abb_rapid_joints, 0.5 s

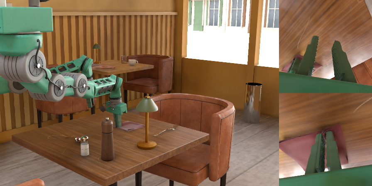R joints -20 52 17 17 27 -95 49, 653 -7 749, 12 0 -99, 0 100 0, 6. L joints -7 14 66 23 140 115 91, 616 169 839, 16 0 -99, 83 54 13, 28. Torso joints 193. Base. Camera -609 -1350 1351, 71 67 -22, 69 -73 0
T_ROB_R: MoveAbsJ [-20.1,51.9,17.1,16.9,26.5,-95.3,49.0], vmax, fine, tool0;
T_ROB_R: g_MoveTo 6.4;
T_ROB_L: MoveAbsJ [-6.6,14.5,65.6,23.1,140.5,115.4,91.0], vmax, fine, tool0;
T_ROB_L: g_MoveTo 28.4;
Set_torso [193.3];
Set_base [0.0,0.0,0.0];

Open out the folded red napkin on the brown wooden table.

T_ROB_R: MoveAbsJ [-19.4,51.8,19.8,16.7,27.9,-98.3,49.5], vmax, fine, tool0;
